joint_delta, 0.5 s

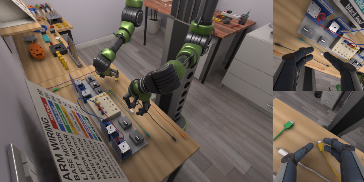R joints -25 9 63 -32 -98 -116, 347 -147 843, -65 -18 -74, -54 80 28, 26, tips 0 -22 146, 12 21 147, -12 21 147. L joints 22 -4 104 50 -92 103, 463 257 979, 7 -16 -98, 48 -86 18, 26, tips 0 22 145, 12 -21 147, -12 -21 147. Torso joints 795. Base. Camera 722 606 1502, -43 -57 -70, -81 59 2

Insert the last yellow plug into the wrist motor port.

R456507505488505476501t500500500i500499500m500499500 Lt500501500i500500500m500500500 B500500500
